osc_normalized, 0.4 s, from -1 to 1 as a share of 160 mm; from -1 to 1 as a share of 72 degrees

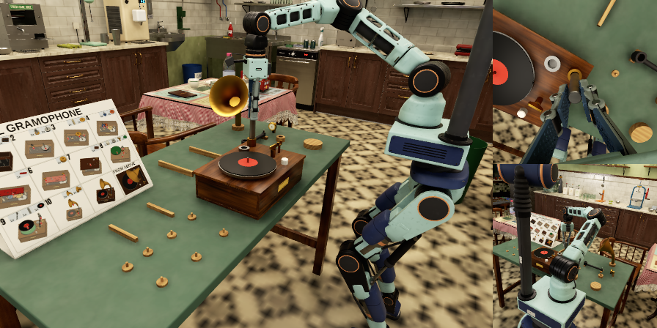R 520 285 213, 0 0 -100, 68 -73 0, 19. Base. Camera -4 1244 530, 45 -79 -42, -86 -50 3

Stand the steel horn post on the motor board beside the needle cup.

[0.000, -0.020, 0.000, 0.000, 0.003, 0.003, 0.84, 0.000, 0.000, 0.000]
